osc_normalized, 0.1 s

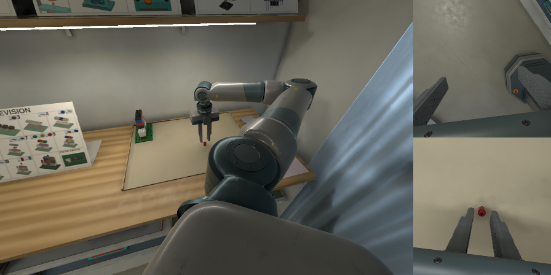R 263 -637 54, 0 0 -100, -83 -56 0, 30. L 495 489 425, 0 0 -100, 0 -100 0, 128. Base. Head -72 41. Camera 78 -81 580, 23 -72 -66, -95 -30 0

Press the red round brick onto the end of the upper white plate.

[-0.002, 0.001, -0.049, 0.000, 0.000, 0.000, 0.54, 0.000, 0.000, 0.000, 0.000, 0.000, 0.000, -1.00, 0.000, 0.000, 0.000, 0.000, 0.000]
